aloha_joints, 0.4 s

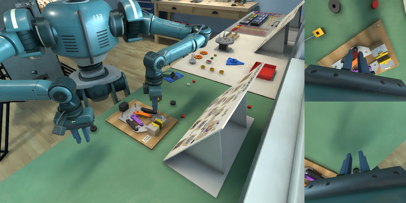R joints 83 35 -95 110 -99 84 88, 407 -106 879, 0 0 -100, -21 -98 0, 20. L joints 73 56 -86 127 -103 87 143, 347 199 879, 0 0 -100, 95 -31 0, 15. Torso joints 383. Base. Camera 881 -31 1352, -73 30 -61, 40 92 -2
[1.281, 0.981, -1.509, 2.218, -1.803, 1.524, 2.491, 0.14, 1.443, 0.609, -1.651, 1.915, -1.724, 1.461, 1.533, 0.18, 0.383, 0.000, 0.000, 0.000]

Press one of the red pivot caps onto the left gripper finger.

[1.273, 0.985, -1.514, 2.215, -1.815, 1.515, 2.487, 0.00, 1.443, 0.609, -1.651, 1.915, -1.723, 1.461, 1.533, 0.18, 0.383, 0.000, 0.000, 0.000]
